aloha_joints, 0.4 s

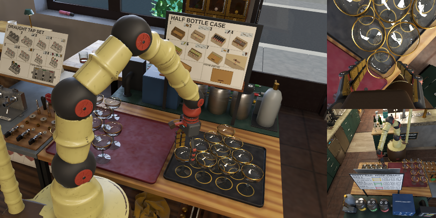R joints 38 6 35 99 0 39 18, 427 -304 119, 0 0 -100, -82 -57 0, 100. Torso joints 259. Camera -522 -349 944, 83 14 -54, 21 -98 7
[0.656, 0.108, 0.619, 1.729, 0.004, 0.688, 0.311, 0.76, 0.259]

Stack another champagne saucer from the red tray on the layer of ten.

[0.630, 0.042, 0.610, 1.778, 0.004, 0.706, 0.337, 0.83, 0.259]
